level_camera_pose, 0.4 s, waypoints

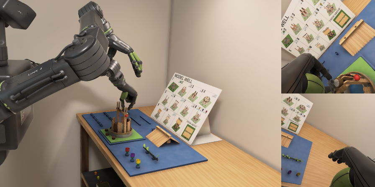R -60 209 1034, 0 100 0, 99 0 15, 96, tips 15 -12 123, 21 106 124, 4 106 125, -13 107 122, -28 104 102. L -49 450 1381, -15 97 17, -91 -7 -40, 3, tips 15 -34 124, 16 -59 126, 7 -44 70, -9 -41 62, -22 -40 56. Base. Camera 601, 1 26 96, 100 -4 0
R485552509500600500599500515096t500500500i500500500m500500500r500500500l500500500 L488613595485597517409493460003t500500500i500500500m500500500r500500500l500500500 B500500500

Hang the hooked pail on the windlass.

L485613594485597517409492460000t500496499i500504499r500500501
